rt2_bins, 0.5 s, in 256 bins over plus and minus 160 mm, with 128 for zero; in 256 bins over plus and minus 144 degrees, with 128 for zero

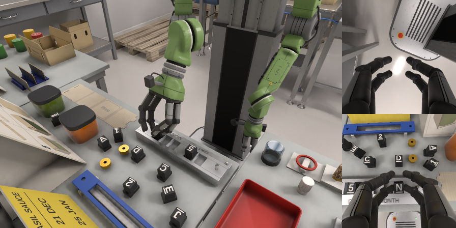R 540 46 908, 56 0 -83, -1 -100 -1, 15, tips 18 -16 146, 18 16 147, -18 16 147, -18 -17 147. L 127 194 577, 0 0 -100, -93 -36 0, 30, tips 18 23 147, 18 -23 146, -18 -23 146, -18 23 146. Base. Camera 844 365 1317, -59 -50 -64, -63 78 -3

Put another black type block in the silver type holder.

0 129 129 127 127 129 128 224 128 128 128 128 128 128 128 128 128 128 129 128 128 128 128 128 128 128 193 128 128 128 128 128 128 128 128 128 128 128 128 128 128 128
